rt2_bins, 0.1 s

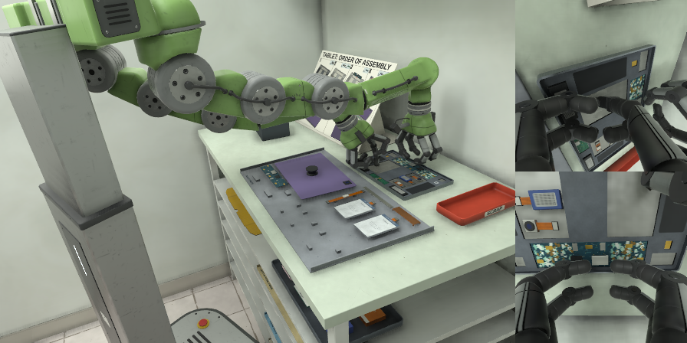R 683 -402 17, 4 -2 -100, 38 93 0, 21, tips 19 -19 130, 18 19 131, -18 18 130, -18 -18 131. L 606 -313 17, 37 -36 -86, 74 -45 50, 0, tips 0 0 146, 18 -11 108, -18 -11 108, -18 11 109. Base. Camera -306 -848 540, 58 68 -45, 72 -68 -12

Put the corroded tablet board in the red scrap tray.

0 128 128 128 128 128 128 211 128 128 128 128 128 128 128 128 128 128 128 128 128 128 128 128 128 128 255 128 128 128 128 128 128 128 128 128 128 128 128 128 128 128
